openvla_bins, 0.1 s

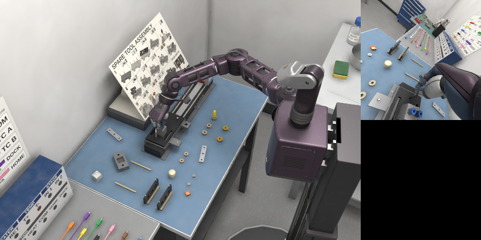R -77 31 1817, 2 65 76, -64 59 -49, 0, tips 11 36 104, 15 44 106, 5 37 57, -8 35 50, -18 34 46. Base. Camera 2391, -2 -66 -75

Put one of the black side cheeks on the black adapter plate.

130 134 125 127 132 135 0 128 128 128 128 128 128 128 128 128 128 128 128 128 128 128 128 128 128
